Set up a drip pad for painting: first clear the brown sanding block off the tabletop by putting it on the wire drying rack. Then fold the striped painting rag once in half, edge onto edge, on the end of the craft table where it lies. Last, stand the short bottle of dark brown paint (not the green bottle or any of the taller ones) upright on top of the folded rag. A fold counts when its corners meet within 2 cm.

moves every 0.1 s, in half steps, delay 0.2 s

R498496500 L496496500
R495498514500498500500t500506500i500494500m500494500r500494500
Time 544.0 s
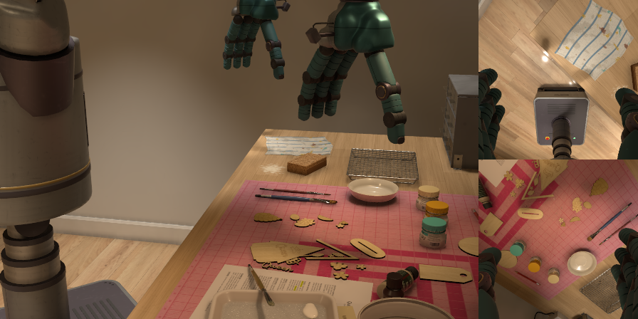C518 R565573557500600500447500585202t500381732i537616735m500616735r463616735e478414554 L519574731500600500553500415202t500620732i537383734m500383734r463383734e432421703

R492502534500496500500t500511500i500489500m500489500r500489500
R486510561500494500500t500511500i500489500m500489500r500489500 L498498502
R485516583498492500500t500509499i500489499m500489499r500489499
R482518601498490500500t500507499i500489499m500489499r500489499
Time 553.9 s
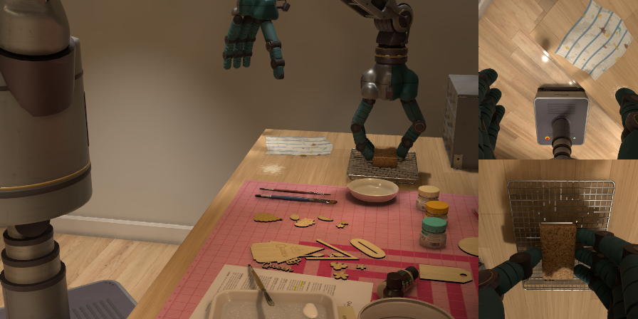C518 R605619655501600500402501522058t500456732i537542735m500542735r463542735e513483608 L519574731500600500553500415202t500620732i537383734m500383734r463383734e431421702

R496494500
hold
R496494500
R496494500
hold
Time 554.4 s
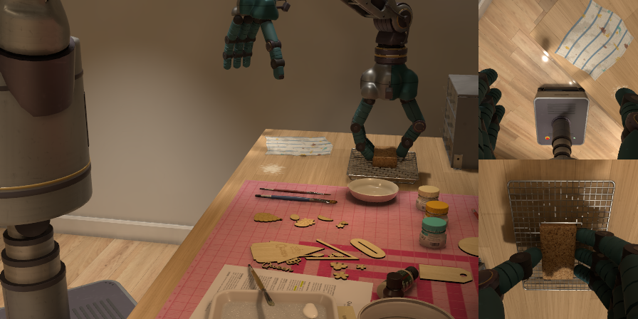C518 R605619654501600500402501522058t500456732i537542735m500542735r463542735e513483608 L519574731500600500553500415202t500620732i537383734m500383734r463383734e432421702

hold
Rt500507499i500496499m500496499r500496499 L504500502500494500500t500497500i500503500m500503500r500503500
R496494500t500502500i500499500m500499500r500499500 L514504503500486500500t500491500i500509500m500509500r500509500
Rt500499500i500501500m500501500r500501500 L524510503500478500500t500488500i500512500m500512500r500512500
R498490500t500499500i500502500m500502500r500502500 L530514506500472498500t500489500i500511500m500511500r500511500
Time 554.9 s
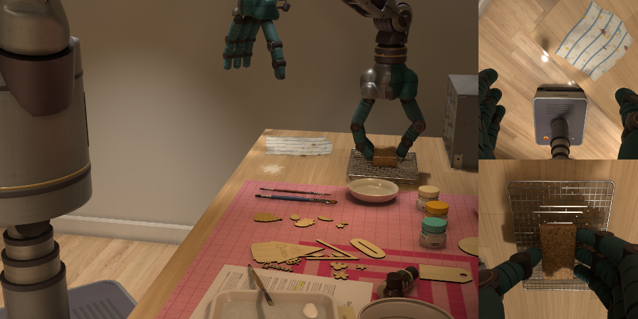C518 R605619654501600500402501522058t500456732i537542735m500542735r463542735e513483608 L520575731500600500558500418201t500616732i537387735m500387735r463387735e433423702

R496470500t500498500i500502500m500502500r500502500 L534518506500468498500t500492500i500511500m500511500r500511500
R496446502t500498500i500503500m500503500r500503500 L536518506500466498500t500493500i500511500m500511500r500511500
R494420504t500494500i500505500m500505500r500505500 L536516504502466498500t500494500i500511500m500511500r500511500
R486408507t500493500i500506500m500507500r500507500 L536516506502468498500t500493500i500511500m500511500r500511500
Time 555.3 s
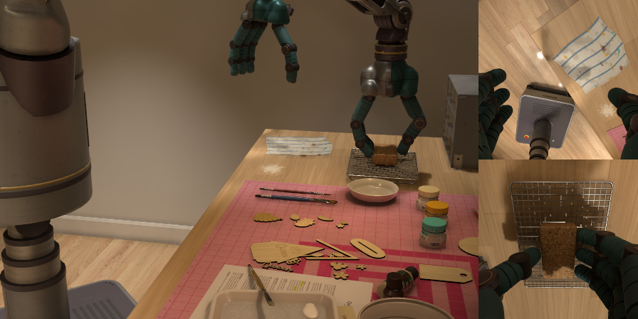C518 R605614655501600500402501522063t500454732i537545735m500544735r463544735e513478607 L528579732500600499575500434174t500604732i537402735m500402735r463402735e440430699

R463416524500496502500m500505500 L536516504502468498500t500493500i500511500m500511500r500511500
R439436543500494504500 L536518508502468496500t500492500i500511500m500511500r500511500
R423460558498492504500 L536518506500468496500t500492499i500511500m500511500r500511500
R414476563498492504500 L536518506500466496500t500491499i500512500m500512500r500512500
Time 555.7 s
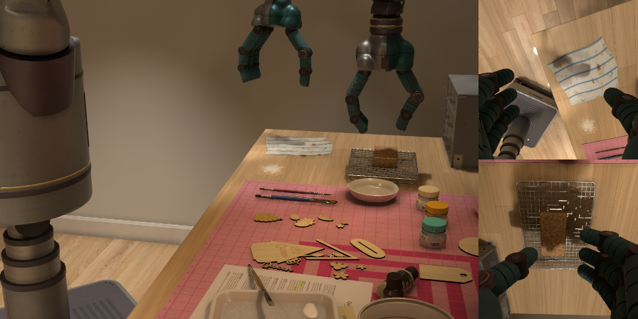C518 R598598659502600501402502520075t500448732i537550735m500550735r463550735e509462605 L536583734499600500590501455152t500596733i537415735m500415735r463415735e446440697

R410486565500492504500 L536518506502466498500t500491499i500512500m500512500r500512500
R412486563500492504500 L536518504502468498500t500490500i500512500m500512500r500512500
R412484561500492504500 L536516506502470496500t500489500i500512500m500512500r500512500
R412484563500492504500 L530514508502474496500t500489500i500512500m500512500r500512500
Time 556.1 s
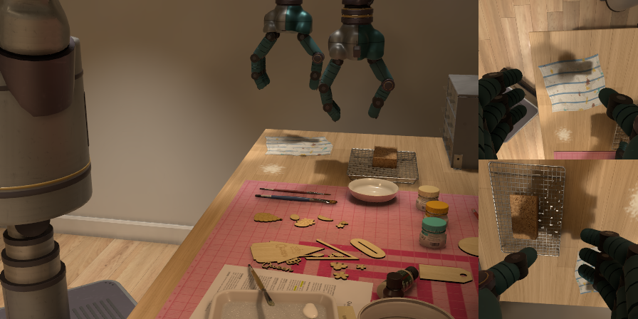C518 R580594672502600500401502514075t500447732i537550735m500550735r463551735e504450609 L545587734498600500598502480128t500586732i537430735m500430735r463430735e452452696

R412484565500492504500 L522510505500480496500t500488500i500512500m500512500r500512500
R412484563500490504500 L512506503500488496500t500489500i500512500m500512500r500512500
R416486559500492504500 L504500502502494496500t500489500i500512500m500512500r500512500
R427486552500494502500 Lt500488500i500512500m500512500r500512500
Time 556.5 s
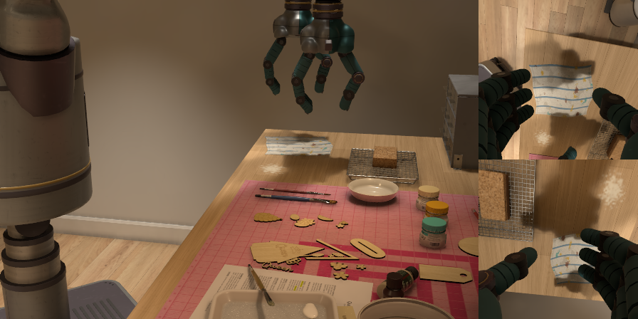C518 R562592685501600500400501508075t500447732i537550735m500550735r463551735e499441615 L550590736499600500600501496101t500573732i537444735m500444735r463444735e455460696

R444488539500494502500 L498494498t500488500i500512500m500512500r500512500
R460492528 Lt500488500i500513500m500513500r500513500
R479496513500498504500 Lt500488500i500513500m500513500r500513500
Lt500488500i500513500m500513500r500513500
